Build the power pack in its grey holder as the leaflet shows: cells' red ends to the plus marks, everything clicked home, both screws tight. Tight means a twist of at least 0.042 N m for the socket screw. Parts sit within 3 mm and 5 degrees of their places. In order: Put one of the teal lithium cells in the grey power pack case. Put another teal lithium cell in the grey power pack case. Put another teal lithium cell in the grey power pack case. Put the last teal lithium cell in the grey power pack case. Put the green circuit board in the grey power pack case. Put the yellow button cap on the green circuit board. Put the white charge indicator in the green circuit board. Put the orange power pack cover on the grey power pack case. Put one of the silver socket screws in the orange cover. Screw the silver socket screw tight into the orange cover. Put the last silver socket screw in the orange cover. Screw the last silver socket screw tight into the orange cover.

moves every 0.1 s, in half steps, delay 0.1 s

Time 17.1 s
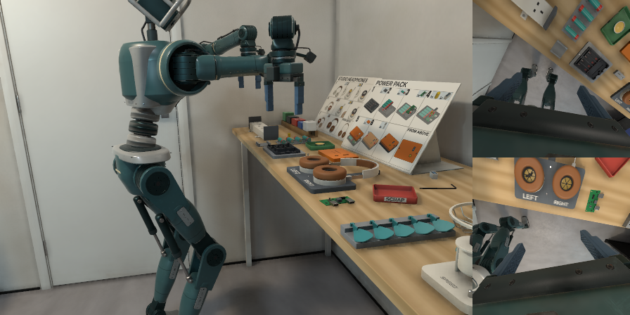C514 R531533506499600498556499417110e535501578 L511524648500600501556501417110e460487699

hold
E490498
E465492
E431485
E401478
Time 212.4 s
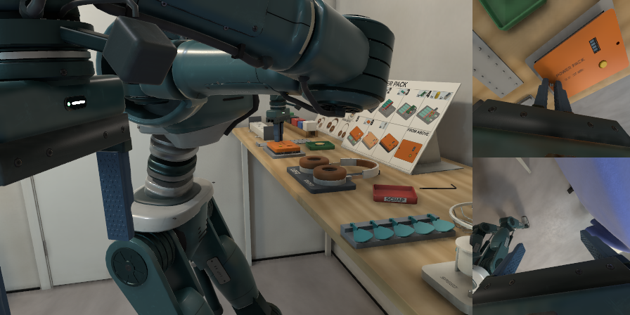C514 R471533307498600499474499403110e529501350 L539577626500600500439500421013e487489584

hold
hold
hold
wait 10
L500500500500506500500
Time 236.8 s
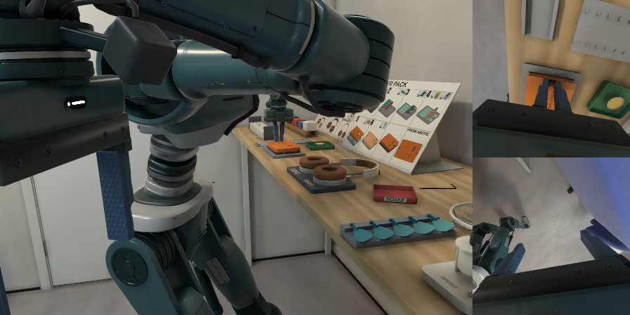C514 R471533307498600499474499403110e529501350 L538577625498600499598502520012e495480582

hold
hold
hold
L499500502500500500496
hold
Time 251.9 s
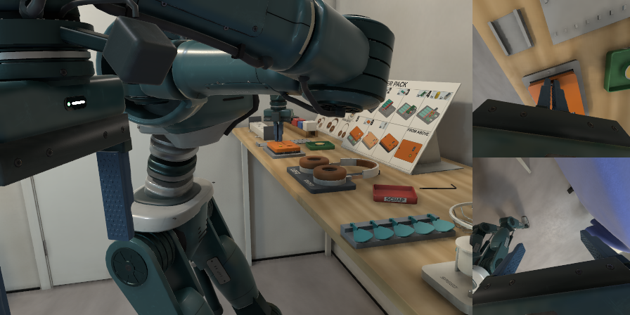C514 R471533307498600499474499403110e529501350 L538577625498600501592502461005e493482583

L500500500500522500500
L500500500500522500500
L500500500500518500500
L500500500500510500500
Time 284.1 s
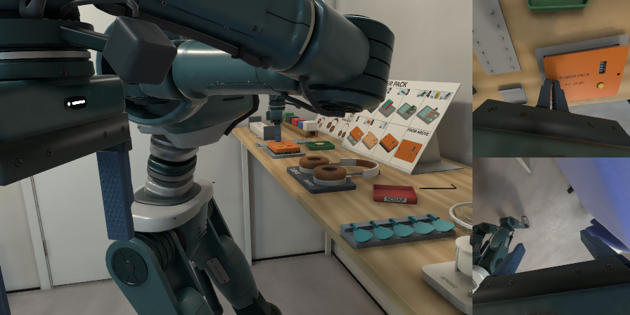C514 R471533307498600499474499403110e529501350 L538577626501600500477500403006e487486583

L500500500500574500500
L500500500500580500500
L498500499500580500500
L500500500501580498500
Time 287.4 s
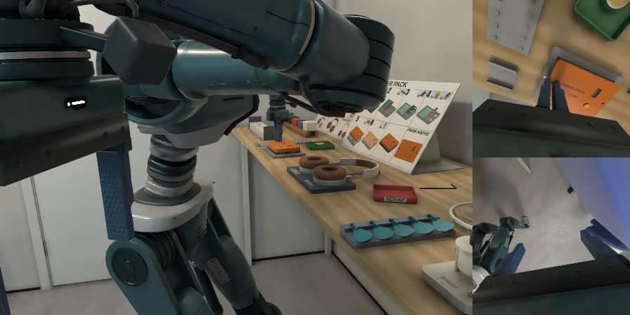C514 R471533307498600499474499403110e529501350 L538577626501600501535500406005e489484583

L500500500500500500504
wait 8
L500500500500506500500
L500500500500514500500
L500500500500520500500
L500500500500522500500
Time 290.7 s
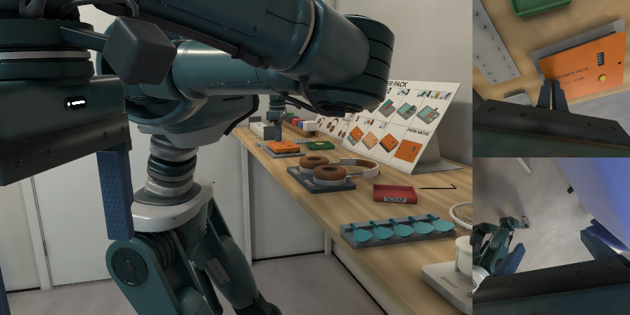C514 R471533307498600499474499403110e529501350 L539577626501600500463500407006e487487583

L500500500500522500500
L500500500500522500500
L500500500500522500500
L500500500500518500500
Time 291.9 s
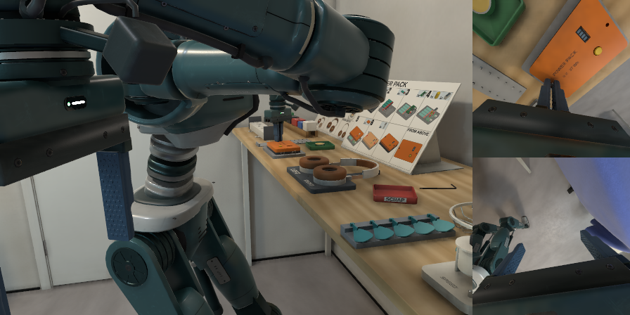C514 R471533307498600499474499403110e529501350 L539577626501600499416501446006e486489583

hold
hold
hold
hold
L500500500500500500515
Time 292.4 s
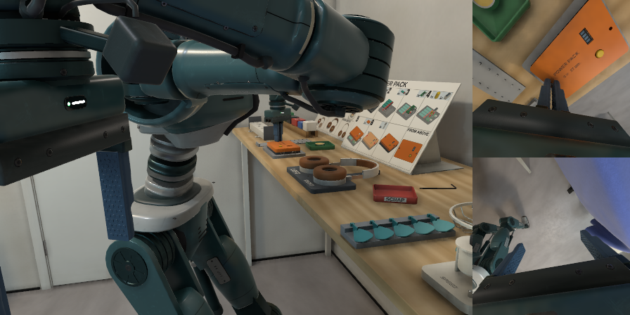C514 R471533307498600499474499403110e529501350 L539577626501600499424500435005e486489583

L500500500500500500507
hold
hold
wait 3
L500500500500474500500
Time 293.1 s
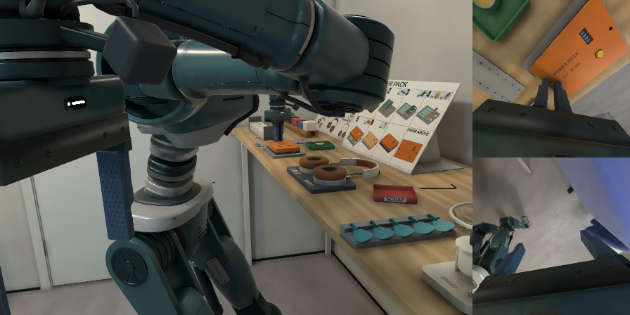C514 R471533307498600499474499403110e529501350 L539577626501600499424500435012e486489583

L500500500500430500500
L500500500500398500500
L502500501500384500500
L500500500499384502500
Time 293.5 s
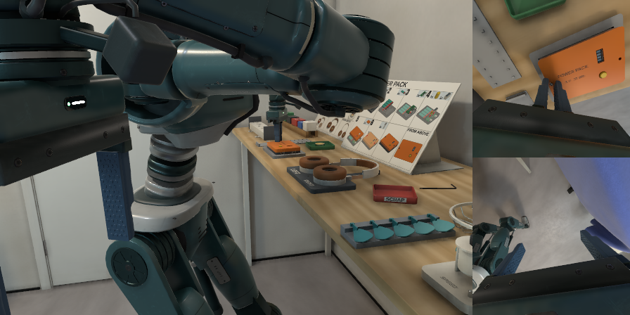C514 R471533307498600499474499403110e529501350 L538577626501600500467500406012e487487583

L500500500500410500500
L500500500500454500500
L500500500500486500500
hold
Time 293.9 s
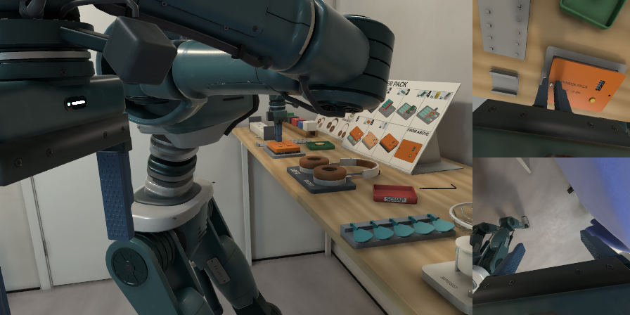C514 R471533307498600499474499403110e529501350 L538577626501600500518500402012e489485583

hold
hold
L500500500500500500496
hold
L500500500500500500497
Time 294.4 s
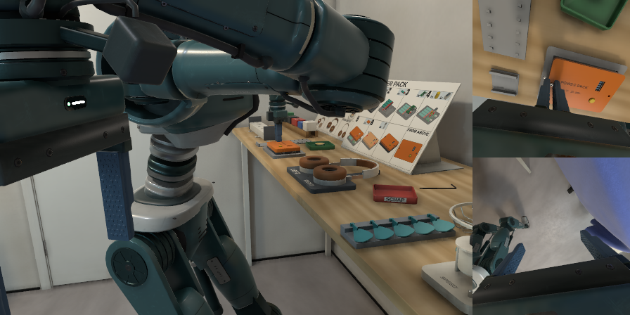C514 R471533307498600499474499403110e529501350 L538577626501600500519500402007e489485583

hold
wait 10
L500500500500506500500
L500500500500514500500
L500500500500520500500
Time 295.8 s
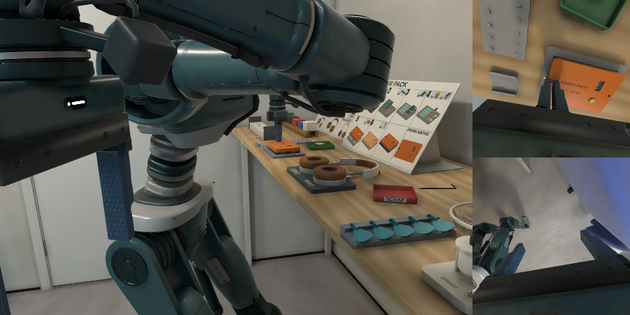C514 R471533307498600499474499403110e529501350 L538577626501600500518500402005e489485583

L499500502500520500500
L499500502500514500504
L500500500500510500500
L500500500500508500500
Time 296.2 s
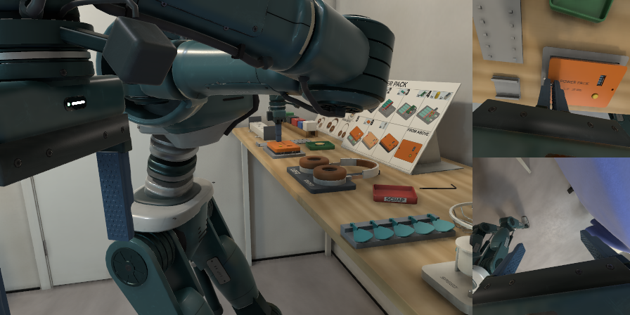C514 R471533307498600499474499403110e529501350 L538577626501600500505500400006e489486583

L500500500500508500500
L500500500500508500500
L500500500500508500500
L500500500500508500500
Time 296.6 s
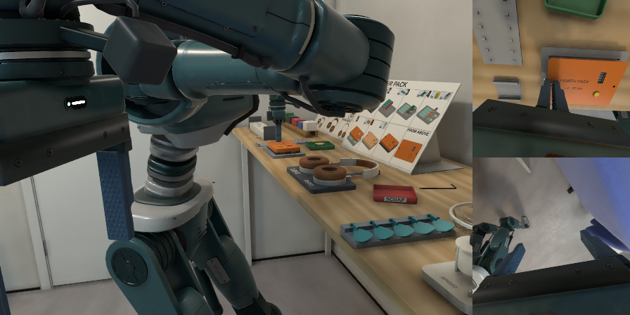C514 R471533307498600499474499403110e529501350 L538577626501600500499500400006e488486583

L500500500500506500500
L500500500500510500500
L500500500500518500500
L500500500500522500500
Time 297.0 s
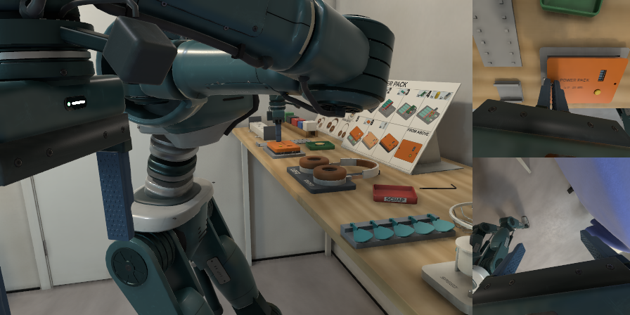C514 R471533307498600499474499403110e529501350 L538577626501600500494500400006e488486583

L500500500500522500500
L500500500500522500500
L500500500500522500500
L500500500500522500500
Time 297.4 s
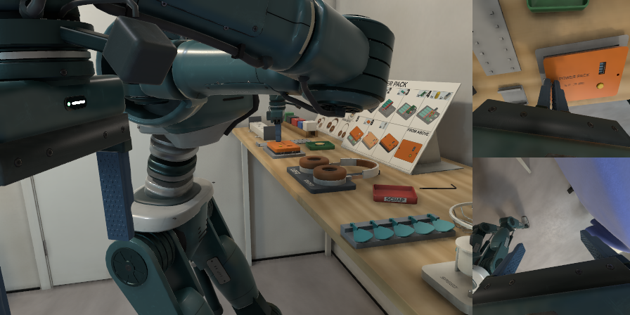C514 R471533307498600499474499403110e529501350 L538577626501600500480500402006e488487583

L500500500500522500500
L500500500500524500500
L500500500500524500500
L500500500500522500500
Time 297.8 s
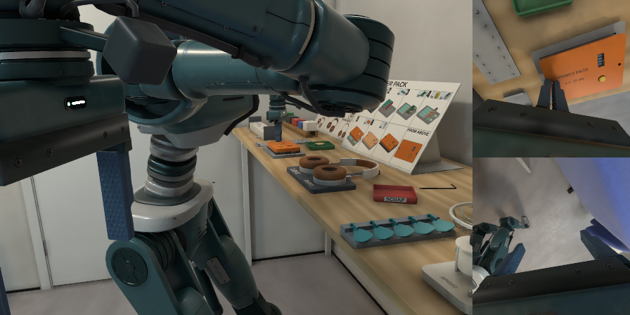C514 R471533307498600499474499403110e529501350 L539577626501600500462500407006e488487583

L500500500501522498500
L500500500501522498500
L500500500500522500500
L500500500499522502500
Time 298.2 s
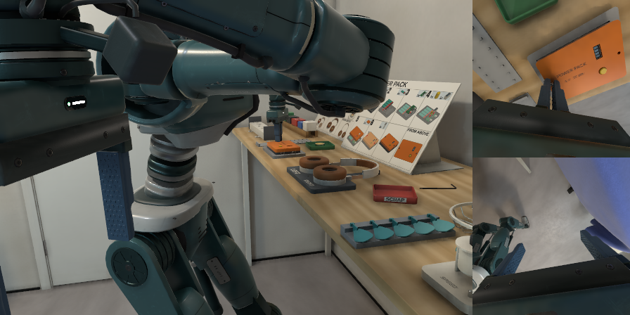C514 R471533307498600499474499403110e529501350 L539577626501600500450501414006e487488583

L500500500500522500500
L500500500500522500500
L500500500500522500500
L500500500500518500500
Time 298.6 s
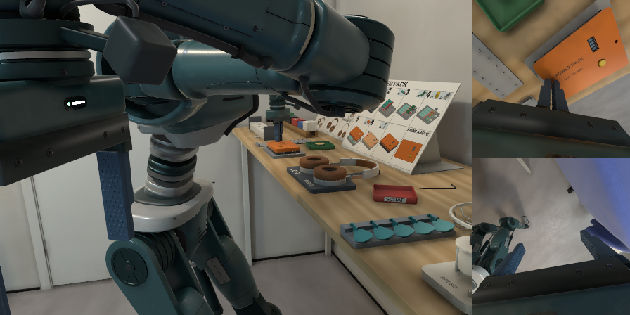C514 R471533307498600499474499403110e529501350 L539577626501600499437500423005e487488583

hold
hold
hold
L500500500500500500515
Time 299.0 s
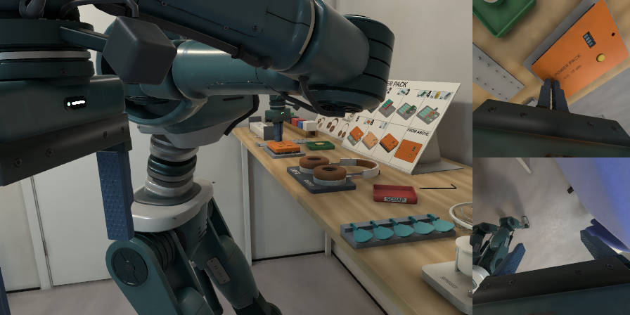C514 R471533307498600499474499403110e529501350 L539577626501600499429500429005e487489583

L500500500500500500507
hold
hold
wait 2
L500500500500474500500
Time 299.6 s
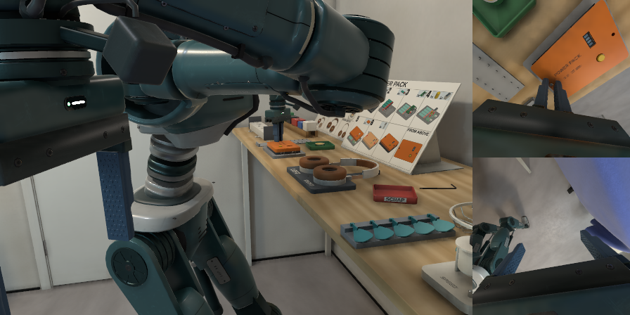C514 R471533307498600499474499403110e529501350 L539577626501600499429500429012e487489583

L500500500500426500500
L500500500500388500500
L502500501499376502500
L502500501500374500500
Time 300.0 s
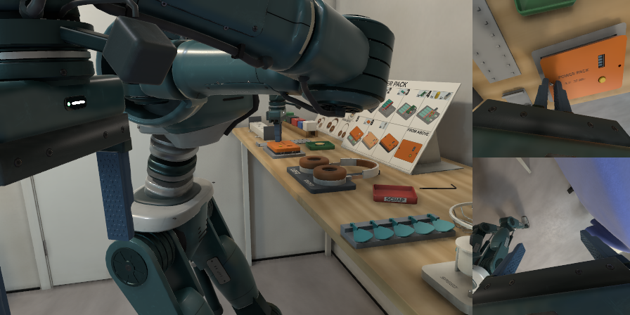C514 R471533307498600499474499403110e529501350 L538577626501600500478500402012e487487583

L502500501500376500500
L498500499498376499500
L500500500498374499500
L500500500499374502500
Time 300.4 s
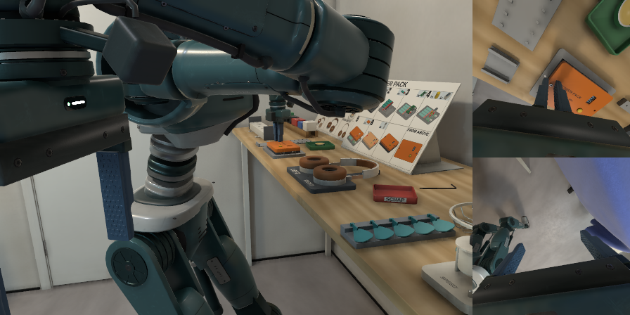C514 R471533307498600499474499403110e529501350 L538577626501600500562500422012e490484583

L500500500499374502500
L500500500500376500500
L500500500500374500500
L500500500500374500500
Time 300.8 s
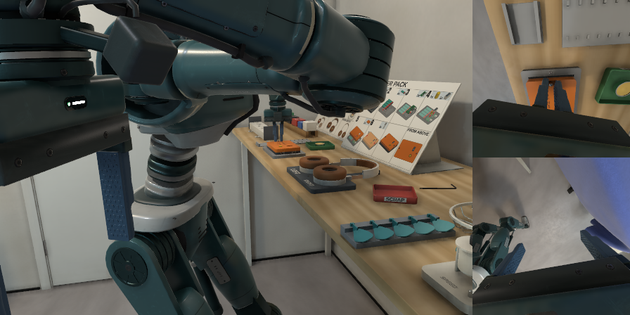C514 R471533307498600499474499403110e529501350 L538577625500600500599500489012e493480583

L500500500500374500500
L500500500500402500500
L501500498500450500500
L500500500500486500500
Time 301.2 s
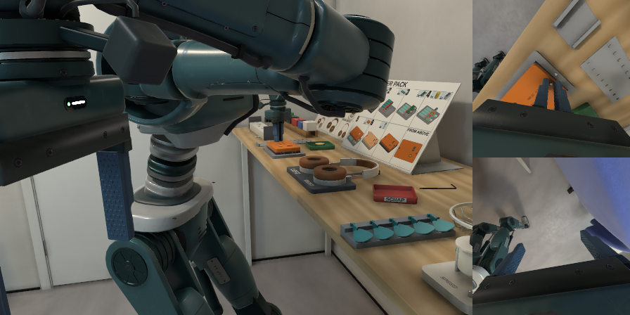C514 R471533307498600499474499403110e529501350 L538577625500600500575500566012e497477582

hold
hold
hold
L500500500500500500496
hold
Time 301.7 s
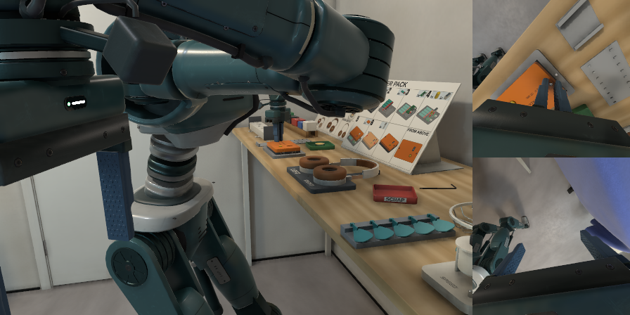C514 R471533307498600499474499403110e529501350 L538577625500600500571500571012e498477582

L500500500500500500496
L500500500500500500497
hold
hold
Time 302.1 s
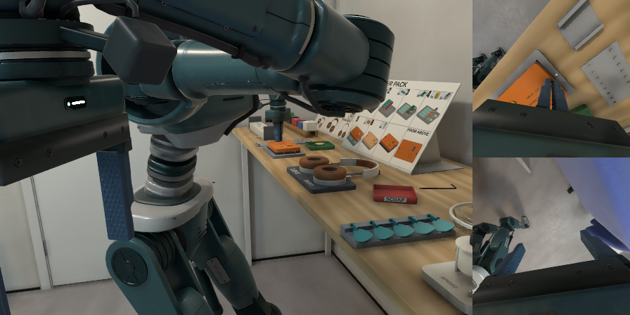C514 R471533307498600499474499403110e529501350 L538577624500600500570500571005e498477582

L500500500500500500504
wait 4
L500500500500518500500
L500500500500550500500
L500500500500574500500
L500500500500570500500
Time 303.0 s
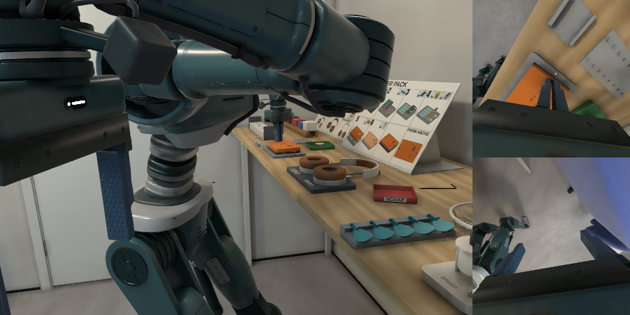C514 R471533307498600499474499403110e529501350 L538577625500600500580500559005e497478582

L500500500500548500500
L500500500500534500500
L500500500500528500500
L500500500500530500500
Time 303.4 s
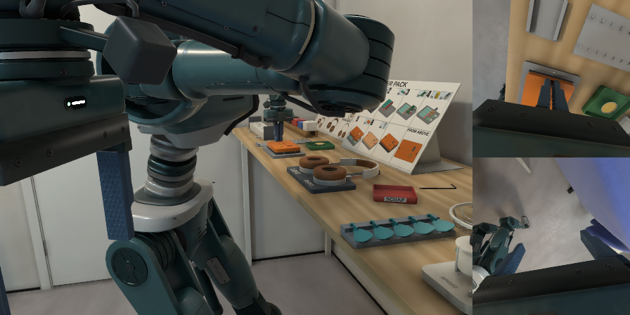C514 R471533307498600499474499403110e529501350 L538577625500600500598500522006e495479582

L500500500500548500500
L500500500500570500500
L500500500501580498500
L500500500501582498500
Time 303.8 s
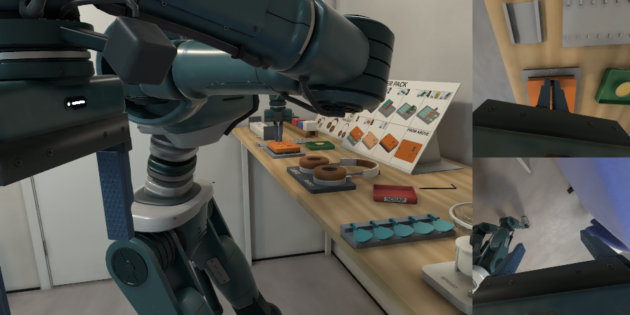C514 R471533307498600499474499403110e529501350 L538577625500600500598500482005e493480583

L500500500500582500500
L500500500500474500500
hold
hold
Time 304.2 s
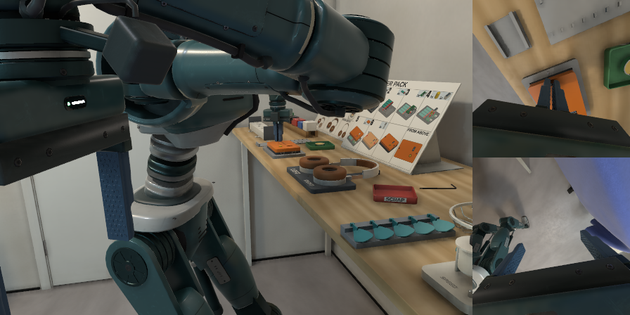C514 R471533307498600499474499403110e529501350 L538577625500600500595500470005e492482583

hold
hold
L500500500500500500514
L500500500500500500507
hold
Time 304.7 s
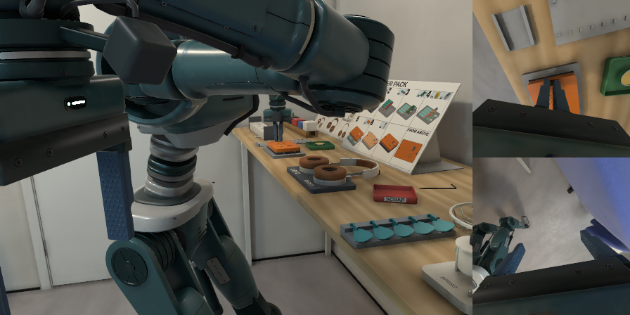C514 R471533307498600499474499403110e529501350 L538577625500600500596500473012e492481583

hold
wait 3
L500500500500478500500
L500500500500436500500
L500500500500400500500
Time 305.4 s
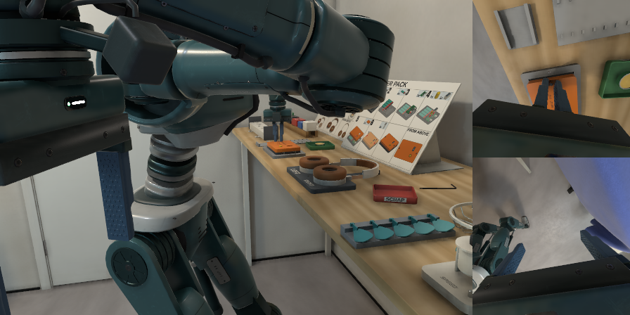C514 R471533307498600499474499403110e529501350 L538577625500600501599500483012e492481583

L500500500500386500500
L500500500500382500500
L500500500499404502500
L502500501500448500500
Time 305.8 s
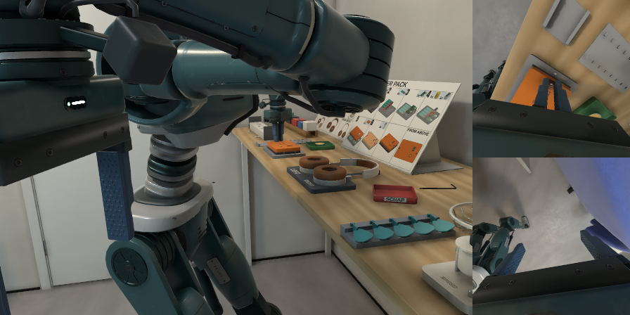C514 R471533307498600499474499403110e529501350 L538577625500600501586500551012e496478582

hold
L499500502500498500500
hold
L500500500
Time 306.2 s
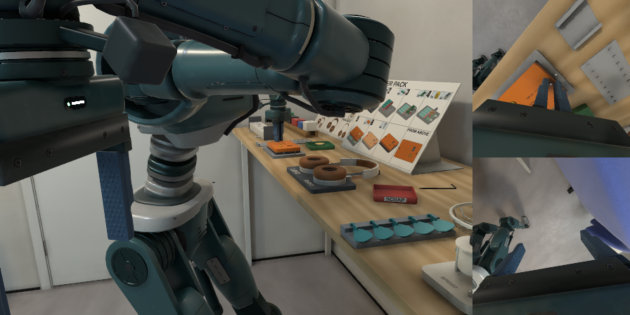C514 R471533307498600499474499403110e529501350 L538577625499600500572500570012e497477582

hold
hold
L500500500500500500496
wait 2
L500500500500500500497
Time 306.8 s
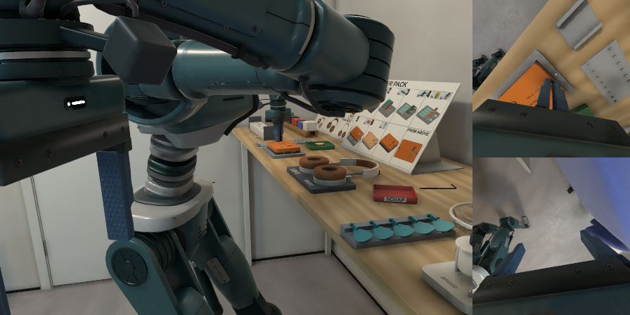C514 R471533307498600499474499403110e529501350 L538577625499600500572500570007e497477582

hold
hold
hold
hold
L500500500500500500504
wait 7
L500500500500504500500
L500500500500514500500
L500500500500520500500
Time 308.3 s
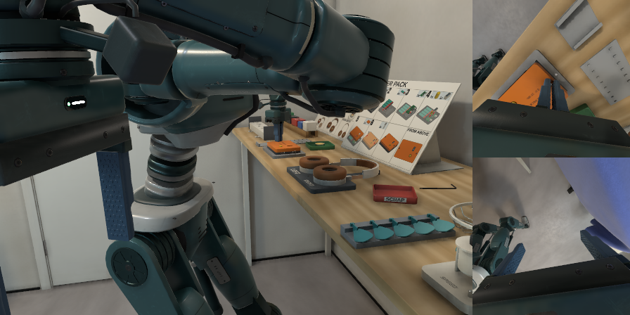C514 R471533307498600499474499403110e529501350 L538577625499600500572500569005e497477582

L500500500500522500500
L500500500500522500500
L500500500500518500500
L500500500500512500500
